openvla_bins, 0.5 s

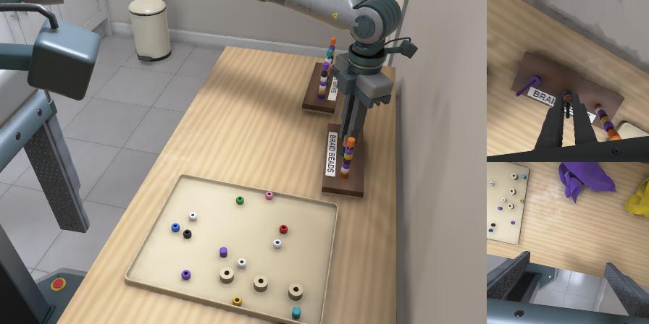R -161 95 319, 0 74 68, -18 66 -72, 128. L 226 -57 916, -1 74 68, 38 63 -68, 14. Base. Camera 655, 0 -74 -68

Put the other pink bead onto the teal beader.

128 128 128 128 128 128 255 128 126 127 128 128 128 58 128 128 128
